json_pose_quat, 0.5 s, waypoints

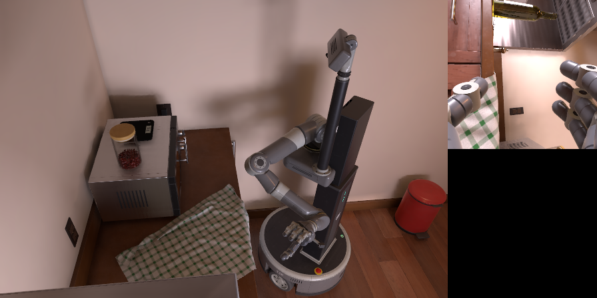R -142 574 940, 4 97 26, -7 -26 96, 89, tips 0 -57 176, 30 56 178, 0 55 178, -30 55 178. Camera -479 1373 2166, 50 -58 -64, -77 -64 -1
{"arm": {"position": [-0.142, 0.574, 0.940], "rotation": [0.038, -0.006, 0.609, 0.793], "gripper": 0.089, "thumb": [0.000, -0.057, 0.176], "index": [0.030, 0.056, 0.178], "middle": [0.000, 0.055, 0.178], "ring": [-0.030, 0.055, 0.178]}}

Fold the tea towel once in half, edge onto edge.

{"arm": {"position": [-0.136, 0.575, 0.930], "rotation": [0.048, -0.012, 0.612, 0.789], "gripper": 0.096, "thumb": [0.000, -0.061, 0.176], "index": [0.030, 0.059, 0.178], "middle": [0.000, 0.058, 0.178], "ring": [-0.030, 0.059, 0.178]}}
